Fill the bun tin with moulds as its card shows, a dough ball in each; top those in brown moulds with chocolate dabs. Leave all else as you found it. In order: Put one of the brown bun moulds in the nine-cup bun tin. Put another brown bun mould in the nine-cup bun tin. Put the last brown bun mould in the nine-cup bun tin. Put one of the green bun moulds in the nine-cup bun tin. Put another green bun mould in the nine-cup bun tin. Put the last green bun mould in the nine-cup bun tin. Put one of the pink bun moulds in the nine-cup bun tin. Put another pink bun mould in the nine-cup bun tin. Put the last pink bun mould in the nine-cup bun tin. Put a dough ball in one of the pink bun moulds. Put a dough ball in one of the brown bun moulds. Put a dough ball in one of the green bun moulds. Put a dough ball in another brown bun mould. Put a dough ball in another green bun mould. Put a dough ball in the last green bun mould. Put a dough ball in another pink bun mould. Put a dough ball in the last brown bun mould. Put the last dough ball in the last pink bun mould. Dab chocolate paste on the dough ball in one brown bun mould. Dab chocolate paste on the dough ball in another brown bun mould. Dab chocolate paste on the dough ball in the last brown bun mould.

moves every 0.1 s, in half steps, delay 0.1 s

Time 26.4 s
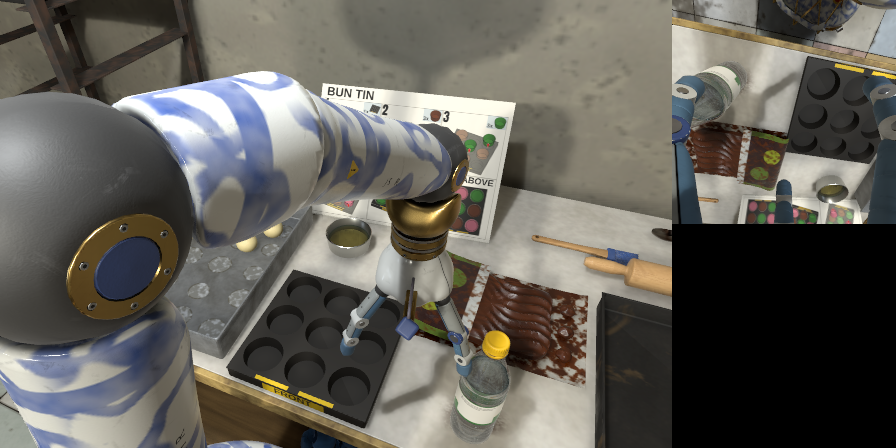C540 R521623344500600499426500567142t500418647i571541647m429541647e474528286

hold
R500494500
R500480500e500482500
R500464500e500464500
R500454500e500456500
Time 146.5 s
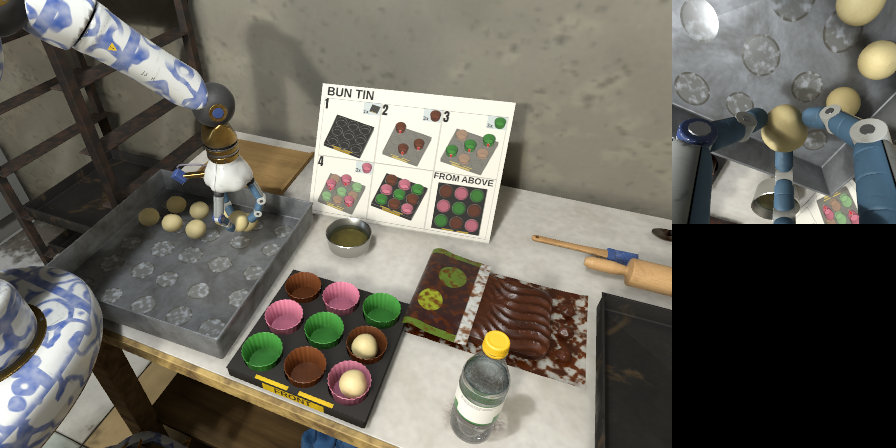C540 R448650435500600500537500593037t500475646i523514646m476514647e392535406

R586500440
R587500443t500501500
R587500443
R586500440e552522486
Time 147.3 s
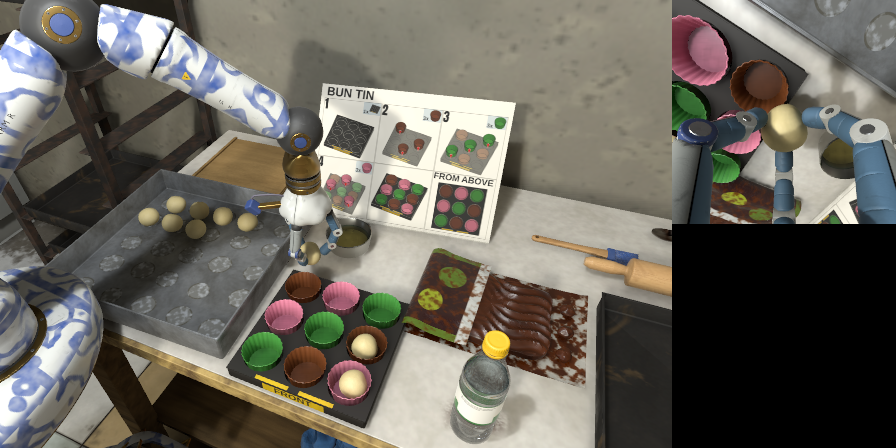C540 R486650410499600500537500593037t500475647i523514646m477514647e417544399

R585500442501498498500e555536472
R585500442
R584506444
R578518448i498499500
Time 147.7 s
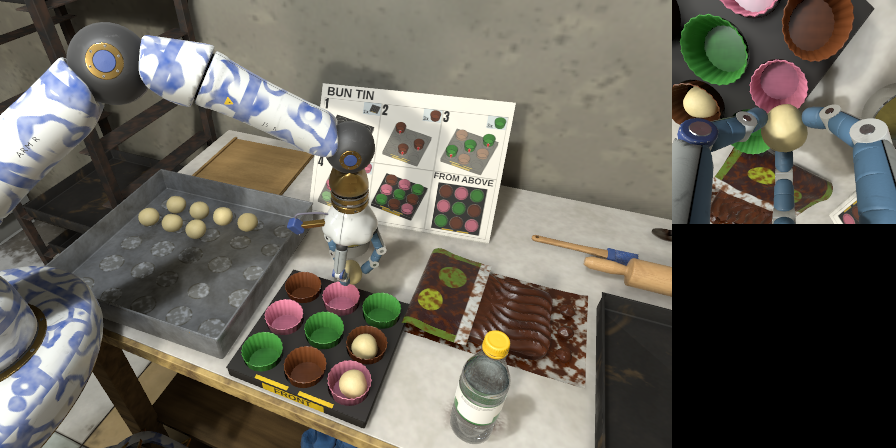C540 R505651397499600500536500593037t500475647i523514646m477514647e430552393

R557532462
R534542477
R516542490
R505536498
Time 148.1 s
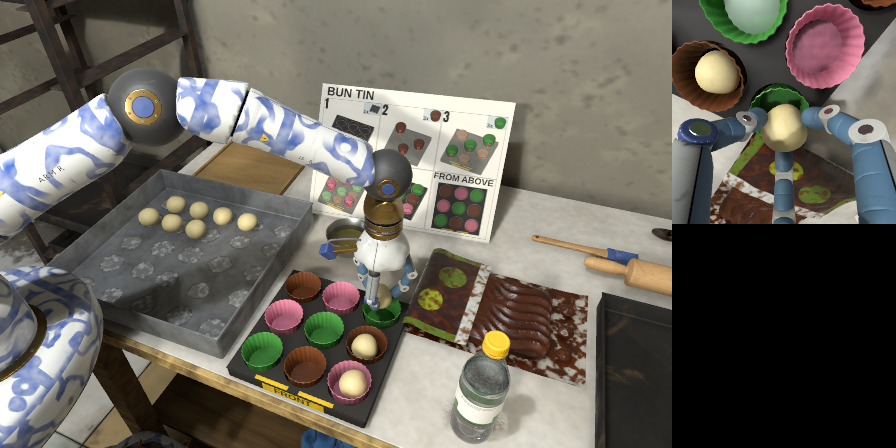C540 R516658390499600500536500593037t500475647i523513647m477514646e441564386

R500520500t500502499m502499499
hold
hold
Rt500501500
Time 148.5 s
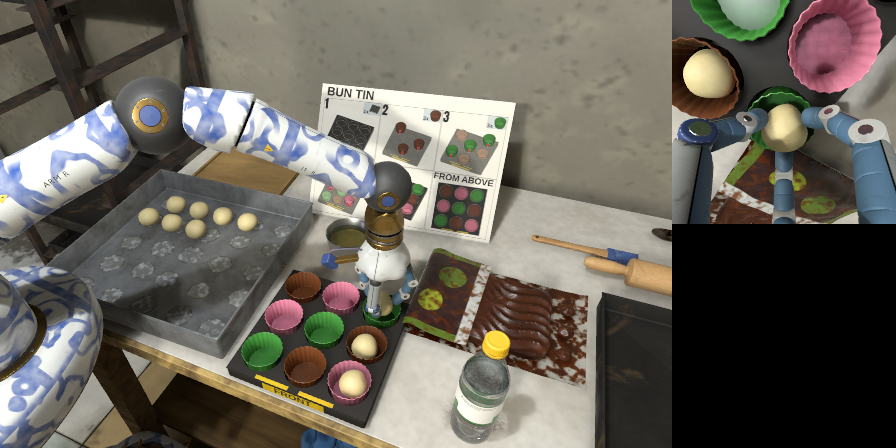C540 R517662390500600500536500593036t500476646i523513647m477513646e442567386

hold
Rt500500499i499499499m501499500
R500498500t500496500i503501500m498501500
R496486503t500492500i506503500m494503500
R491466509t500491500i507504500m493504500
R474458525
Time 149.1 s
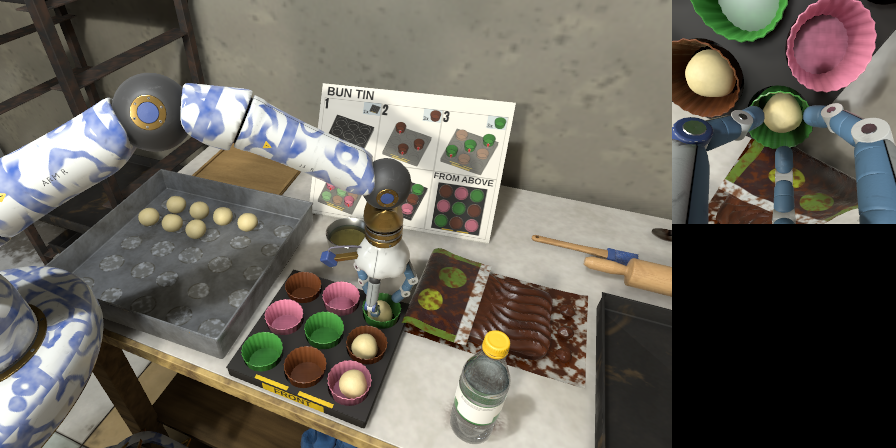C540 R516660390500600500536500593044t500470646i526515647m474515646e442566386

R449466548t500497500
R432480564
R424492571e443460547
R423498573e443468547
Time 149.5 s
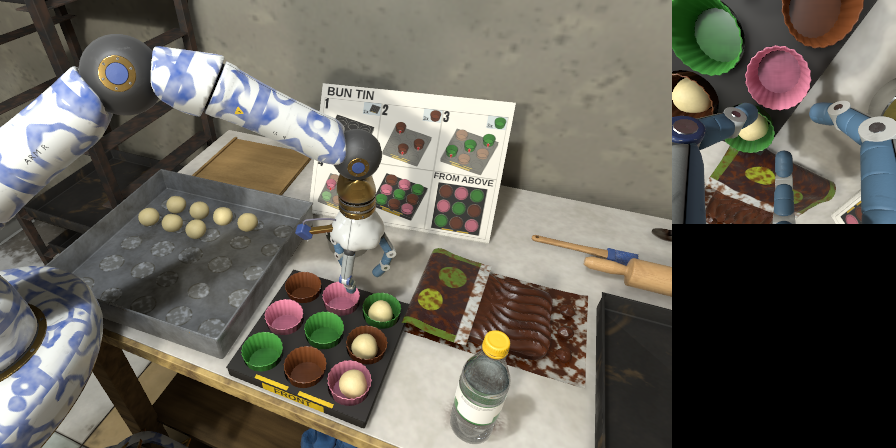C540 R504654401501600500536499593054t500465646i530517646m470517646e433556392

R422498575
R423498573
R423500573
R423500573
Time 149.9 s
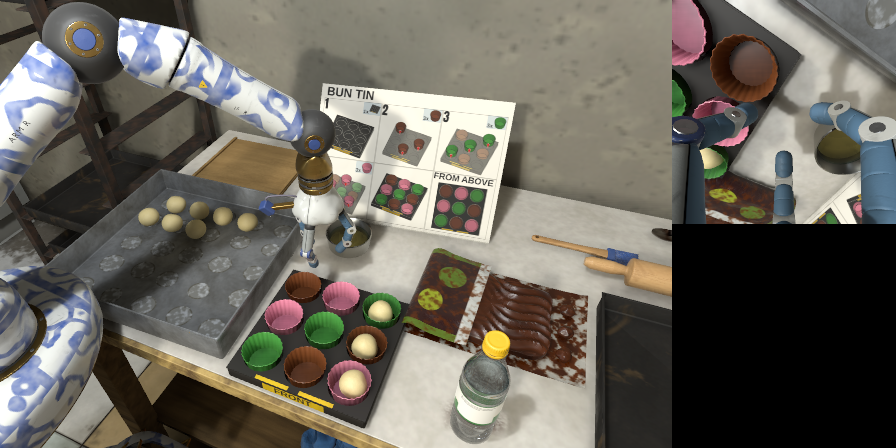C540 R487653417501600500536499593054t500465646i530517646m470517646e421549401

R423500573
R423498573
R423500573e445494533
R423500573
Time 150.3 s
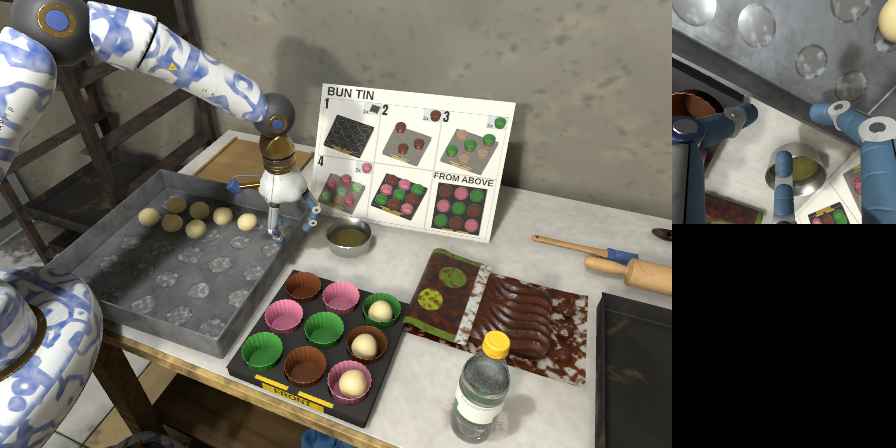C540 R470653433500600500536500593054t500465646i530517647m470517646e409545407

R425500574
R423500573
R426500570
R436500560
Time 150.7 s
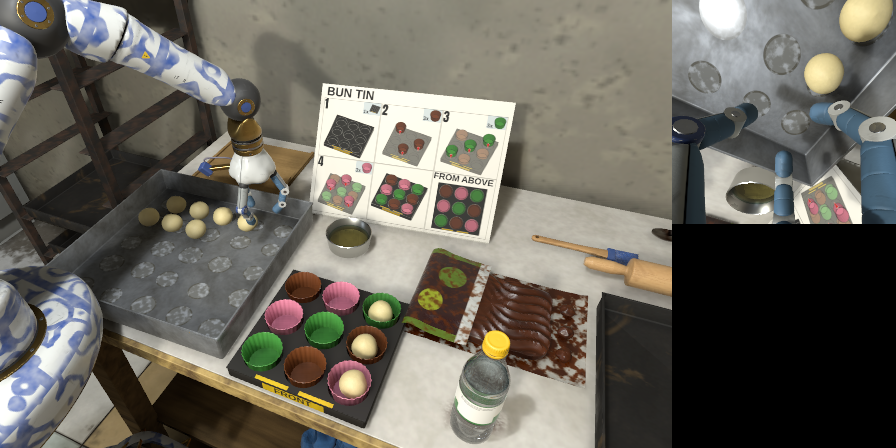C540 R453653449500600500537500593054t500465646i530517647m470517646e398544413

R453500544
R470498528
hold
R499500502
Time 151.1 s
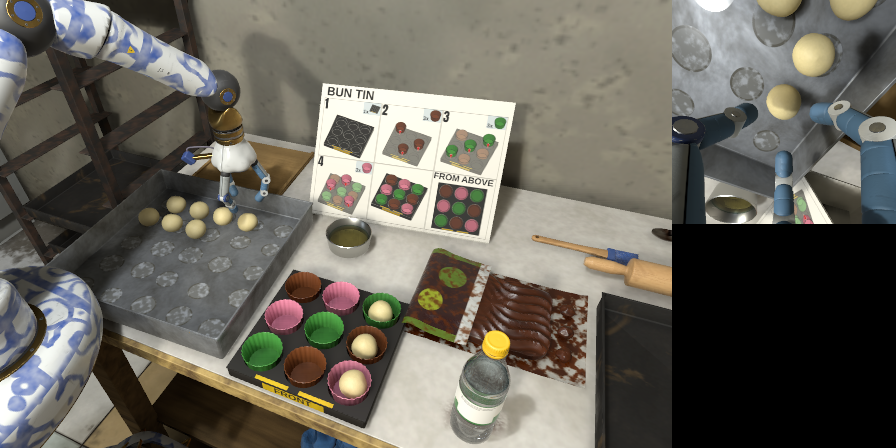C540 R444653458500600500536500593054t500465646i530517647m470517646e391545416

hold
hold
R501524498
R501550498
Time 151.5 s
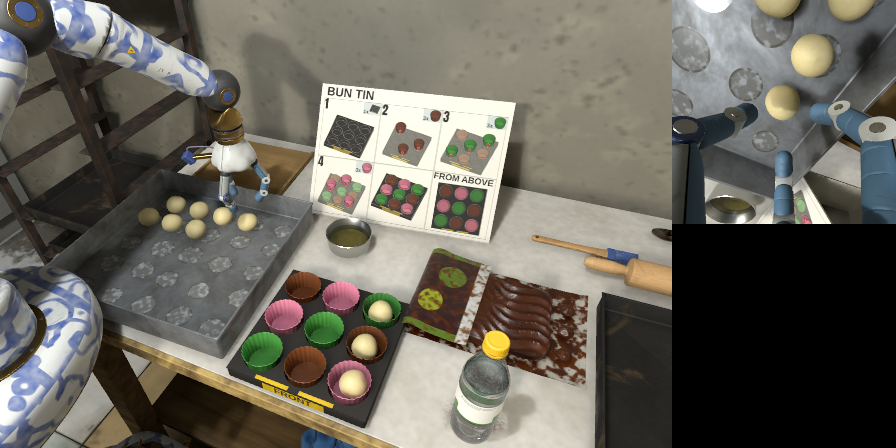C540 R445654458500600500536500593054t500465646i530517646m470517646e391545416

R502560501e508532520
R500556500
R500540500
R501526498
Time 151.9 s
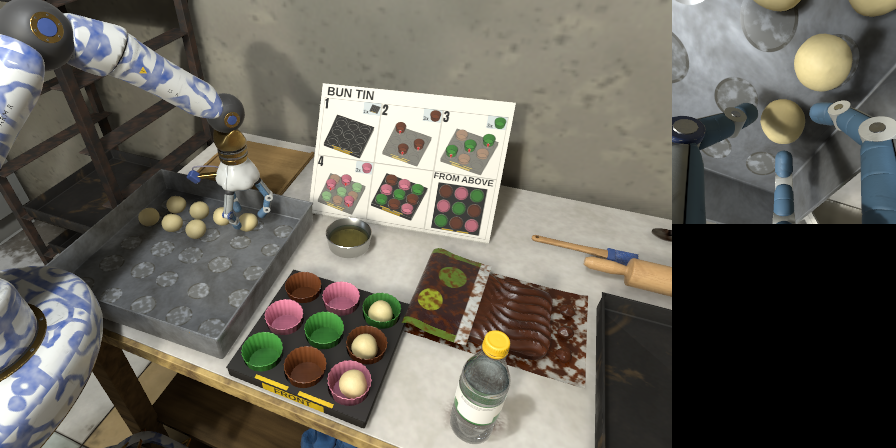C540 R445666458500600500536500593054t500465646i530517646m470517646e393552420

hold
R500502500
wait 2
R500500500t500502500i498499500m502499500
R500502500t500508500i493496500m507496500
